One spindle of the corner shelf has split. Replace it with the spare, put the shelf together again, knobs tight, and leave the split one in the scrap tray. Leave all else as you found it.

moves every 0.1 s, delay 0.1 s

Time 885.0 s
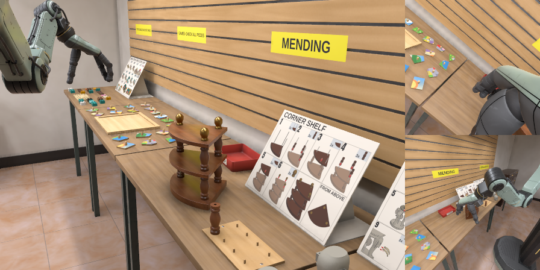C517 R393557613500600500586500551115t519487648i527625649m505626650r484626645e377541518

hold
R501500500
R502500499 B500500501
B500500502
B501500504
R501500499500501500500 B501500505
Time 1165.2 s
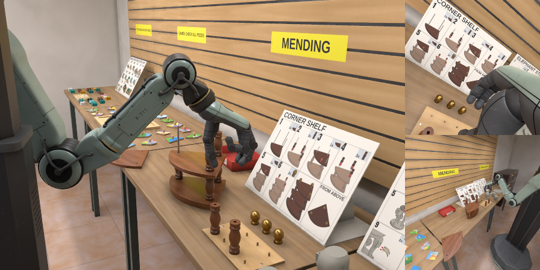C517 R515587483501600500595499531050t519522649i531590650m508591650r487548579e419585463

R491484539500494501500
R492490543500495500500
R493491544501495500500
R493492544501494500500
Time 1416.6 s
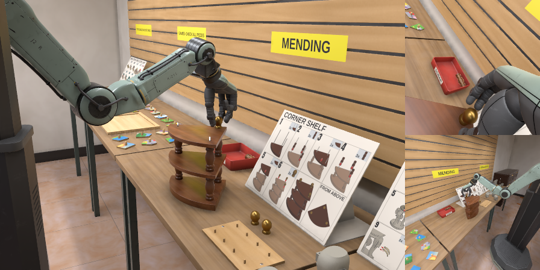C517 R512584566501600499552500585045t519524648i531588650m508588650r487548579e430556494

R500500500500464502500
R501500500500464502500
R501499500501464501500
R500499500500467501500
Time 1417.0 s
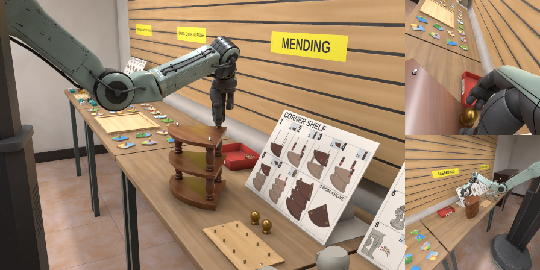C517 R512585566501600500499500600045t519524648i531588650m508588650r487548579e442547495

R499499500500471501500
R499499500500474501500
R500499500500477501500
R500499500500482501500
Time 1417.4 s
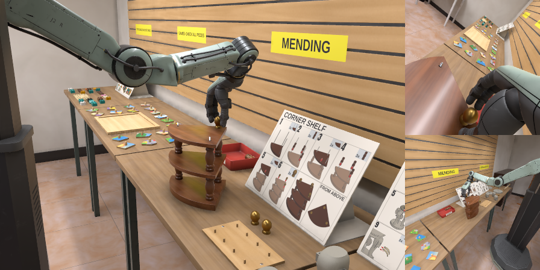C517 R512585566500600500456500590045t519524648i531588650m508588650r486548579e453533500

R499499500500491501500
hold
hold
hold
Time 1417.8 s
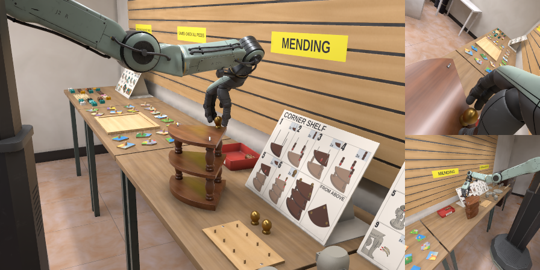C517 R512584566499600500445499583045t519524648i531588650m508588650r486548579e458524503

Rt500502500i500498500m500498500
R500499500t500505500i500494500m500495500
Rt500508500i500491500m500491500
Rt500510500i500490500m500490500
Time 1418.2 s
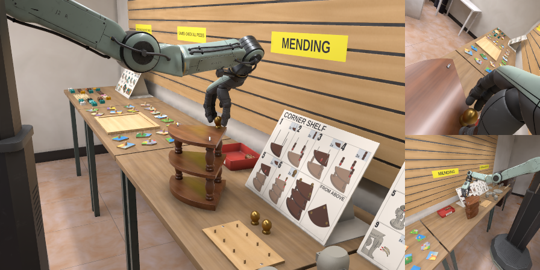C517 R512584566499600500445499584038t519527648i531584650m508585650r487548579e458524503

Rt500509500i499495500m500495500
Rt500503500i499496500m500495500
Rt500501499m500498499
Rt502514496i499492498m500493497r500500498
Rt503527490i498486495m499488494r500500496
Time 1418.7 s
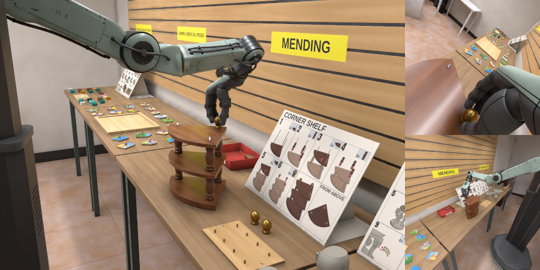C517 R512584566499600500445499584023t519534648i530576650m508576650r486548579e458524503

Rt504532488i498484494m499486494
Rm499486494r500500496
Rt503530489m499486495r500500497
Rt503527490i498486495m500487495r500500497
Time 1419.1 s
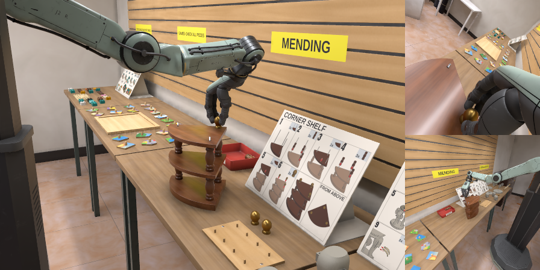C517 R512584566499600500445499584019t520537648i531574649m508575649r487548574e458524503

R499500500500503499500t503525492i498487496m500489496r500501497
R500500500500508499500t502522493i498489496m500490496r500501497
R500500500500513500500t502519494i498491497m499492497r500501497
R500500500500517500500t502516495i498492497m499493497r500501497
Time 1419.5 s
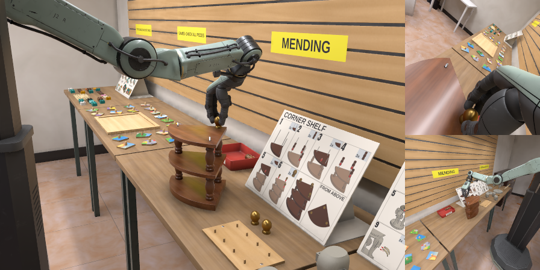C517 R512584566500600500452500588019t519537648i531574649m508575649r486549571e456528501

R500500500500518500500t501515496i499493498m500494498
R499500500500518500500t501514496r500501498
R499500500500518500500t502517495i499491497m500493497r500502499
R499500500500518500500
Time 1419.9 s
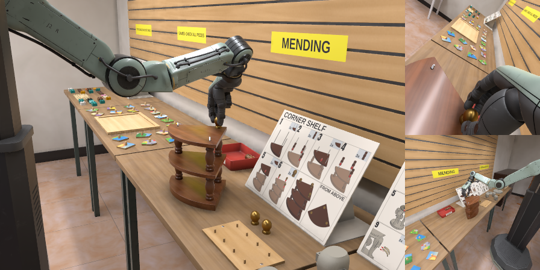C517 R512584566500600500478500598020t519536648i531574650m508575649r486551568e449538498

R499500500500518500500
R499500500500518500500t502518495m500492497
R500500500500518500500t503519494i498491497m500491497
R500500500500518500500t503520494
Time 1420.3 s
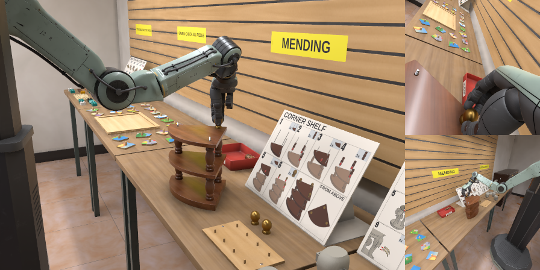C517 R511584566499600500507500600019t519536648i531574649m508575649r486552567e442546495

R499500500500518500500
R499500500500518499500t503519494
R499500500500518499500
R499500500500518500500
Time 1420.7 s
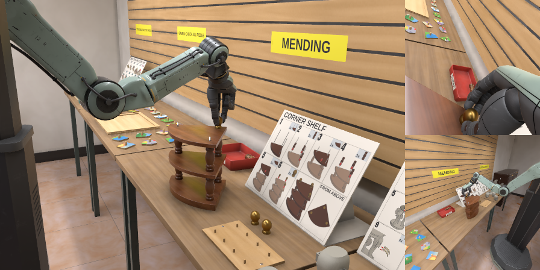C517 R511584566500600501534499594019t519537648i531574649m508575649r486552567e436552494

R500500500499518500500
R500500500499518500500
R499500500500518500500
R499500500500518500500
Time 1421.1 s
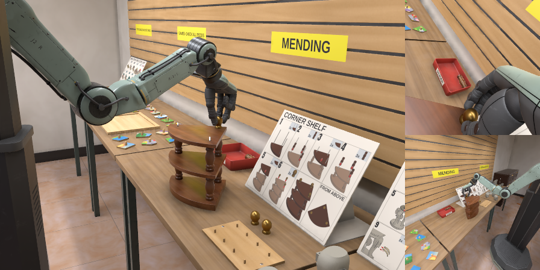C517 R511584566500600500559500580019t519537648i531574649m508575649r486552567e430556494

R499500500500518500500
R499500500499518500500t503518495
R499500500499518500500
R499500500500518500500
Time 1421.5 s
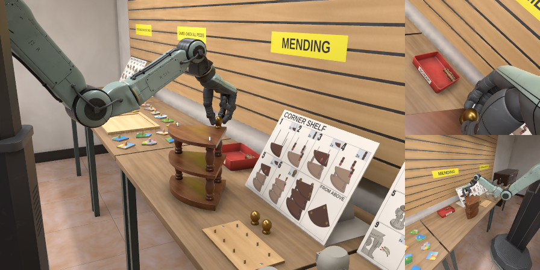C517 R511584566500600500580500561019t519537648i531574649m508575649r486552567e426558495

R499500500500518500500
R499500500499518500500
R499500500499518500500t503517495m499492497
R499500500499518500500t503516495i498491497
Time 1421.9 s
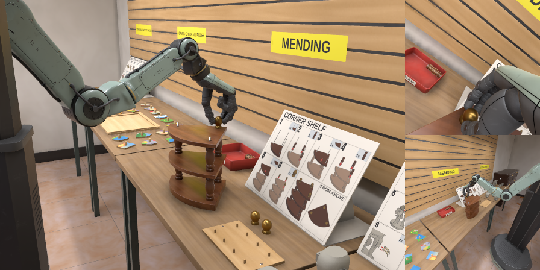C517 R511584566500600501593500536019t519537648i531574649m508575649r486552567e424558498

R499500500499518500500
R500500500500518500500
R500500500500518500500
R500500500499518500500t502515496i498492498
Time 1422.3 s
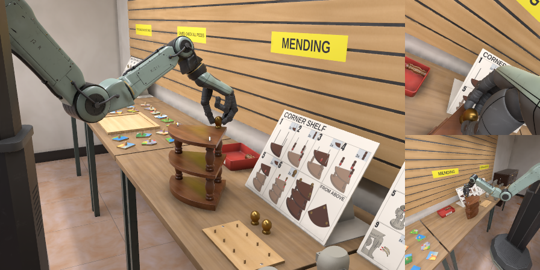C517 R512584566500600501600500508019t520537648i531574649m508575649r486552567e423556502

R500500500499518500500t502513497m500493498
R500500500500518500500t502512497i499493498m500494498
R500500500500518500500
R499500500499518500500t502512497m500495498
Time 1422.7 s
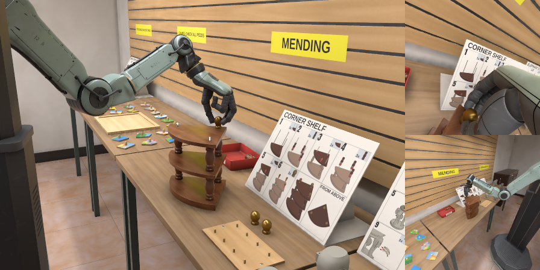C517 R512584566501600501598500480020t520536648i531574650m508575649r486552567e424553507

R499500500499518500500t501511497i499494498
R500501501500518501500
R499500500500518501500t501510497
R499500500500517500500t502512497m500494498
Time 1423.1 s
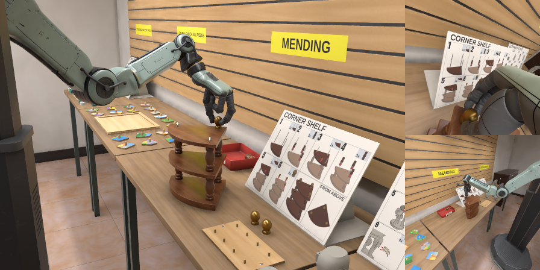C517 R512584566500600500588500453020t519536648i531574649m508575649r486552567e426548514

R500500500500517500500t502511497
R500500500499518500500t502514496i498492498m500493497
R500500501499518500500t501512497i498493498m500494498
R500500501500518500500t501514497
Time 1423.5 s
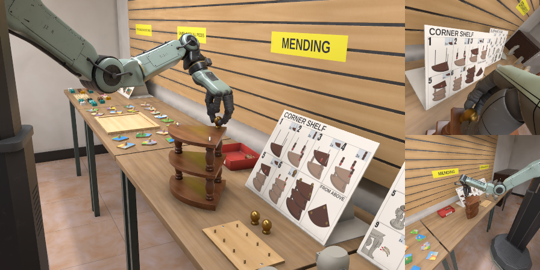C517 R512584566501600500572499431020t520536648i531574650m508575649r486552567e430540519

R500500500500518500500t502516495i499491497m500492497
R499500500500518501500
R499500500500518501500
R500500500500517500500m499492497
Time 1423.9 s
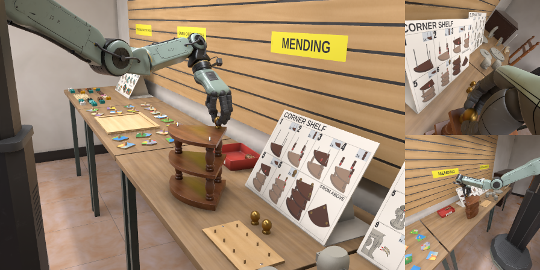C517 R512584566500600500550500413019t520537648i531574650m509576649r486552567e435530526

R500500500500514500500
R500500500500510500500t502517495i498491497
R500500500501505500500t502512497i498493498m500494498
hold
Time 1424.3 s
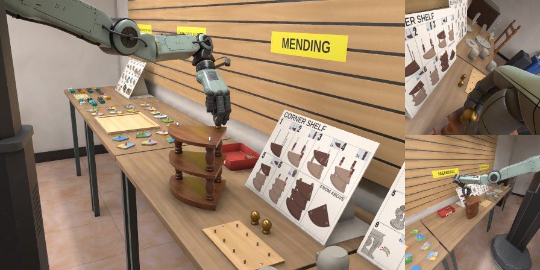C517 R512584566501600499533499405019t519537648i531574649m508575649r486552567e440516531

Rt502513497
R499500501500500500500t502515496i498492498m500493497
Rt502513497i499493498m500494498
Rt502515496i499491497m500493497
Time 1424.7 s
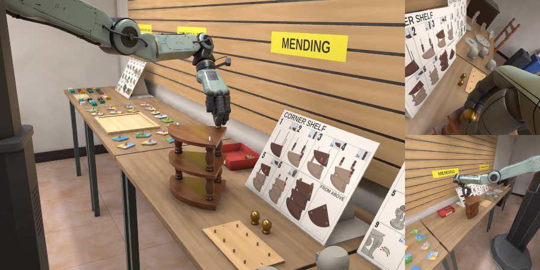C517 R512584566501600500532500405020t520537648i531575650m508576649r486552567e441516530

Rt501512497i499493498m500494498
R500500500t500505499i499497499m500498499
Rt500499500i499501500m500501500
hold
Rt500499500i500501500m500501500
Rt500499500i500501500m500501500
Rt500498500i500503500m500503500
Rt500493500i500508500m500507500r500499503
Rt500490500i500510500m500509500r500499506
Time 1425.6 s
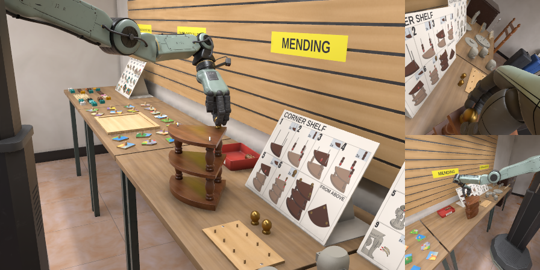C517 R512584566501600500532500405025t520534648i531578650m508578650r486552567e441516530

Ri500508500m500508500r500499506
Rr500499506
Rr500498505
Rr500498505
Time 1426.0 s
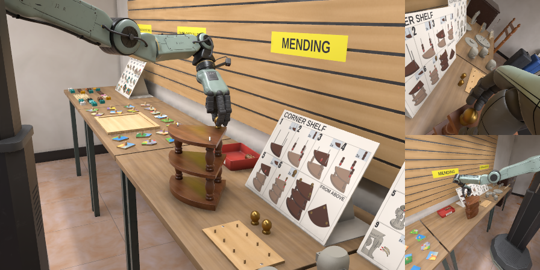C517 R512584566501600500532500405044t520525648i531587650m509588650r487551574e441516530

R500499499
R500499498
R500500498500494500500r500500501
R500501499500487500500
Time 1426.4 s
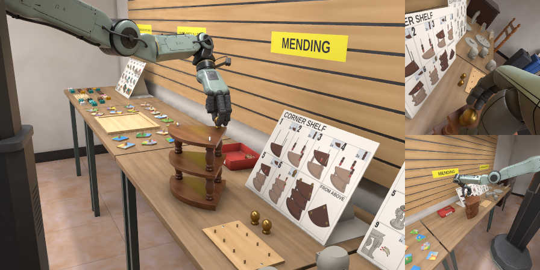C517 R512584566501600500532500405045t520524648i531588650m509588650r487549579e441517530

R499501500500482500500
R499500500499478500500
R499501499499476500500
R499501500500474500500
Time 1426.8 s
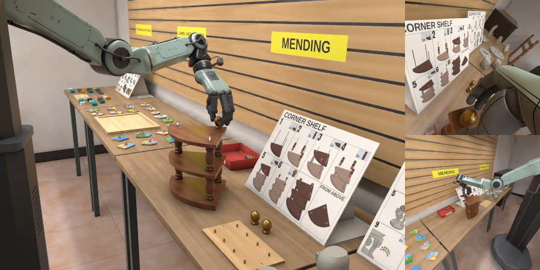C517 R512584566500600500556500417045t520524648i531588650m508588650r487549580e434531524

R499500500500470500500
R500500499500467500500
R500501499501465500500
R500500500501464500500
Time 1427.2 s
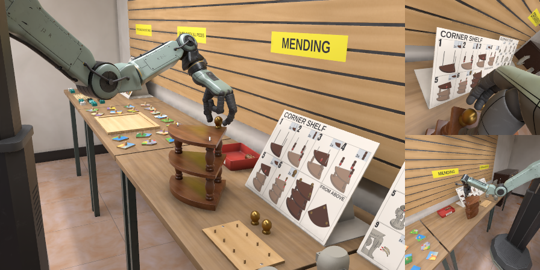C517 R512584566500600499587500450045t520524648i531588650m508588650r487549580e427546515

R500500500500464500500
R500501499501464500500
R500501500501464500500
R500500500501464500500
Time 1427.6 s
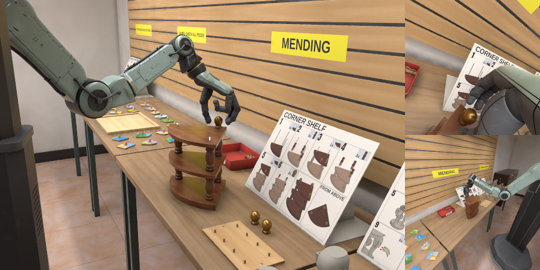C517 R512584566500600499600500504045t520524648i531588650m508588650r487549580e423555504

R500500500501465500500
R500501500501465500500
R500501500501465501500
R501500500501466501500
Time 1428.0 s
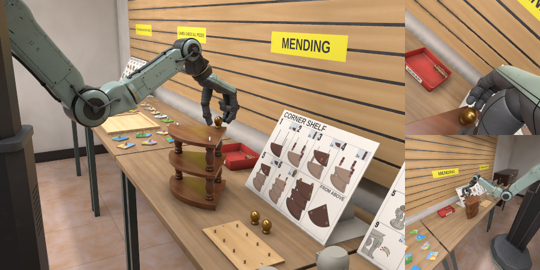C517 R512584566501600499583500556045t520524648i531588650m508588650r487549580e425558496

R501500500501466501500
R500500500501465501500
R500500500501464501500
R500500500500464502500
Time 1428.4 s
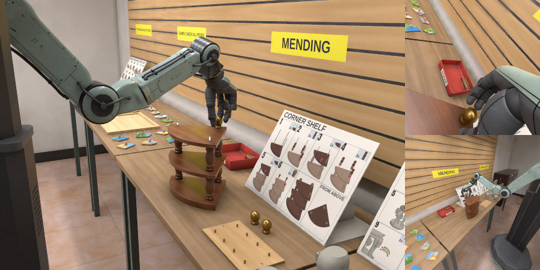C517 R512584566501600500542500591045t520524648i531588650m508588650r487549580e433554494

R501500500500464502500
R500499500500465501500
R500499500500468501500
R500499501500471501500
